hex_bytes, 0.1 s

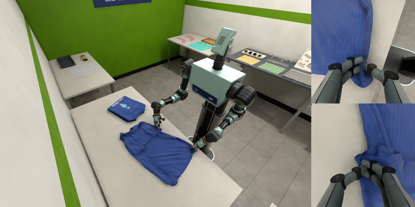R 22 1070 857, 9 97 -24, -55 -15 -82, 0, tips 0 1 141, 12 4 144, -12 1 144. L 307 1076 650, -48 87 13, 55 18 82, 0, tips 0 4 141, 12 -8 144, -12 -9 144. Base. Camera 1895, 0 67 75, 100 0 0

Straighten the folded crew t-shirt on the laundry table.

8048047D7800800800E598007ED803800800800800811808800800800800800800FFF800800800800800800800800800800800800
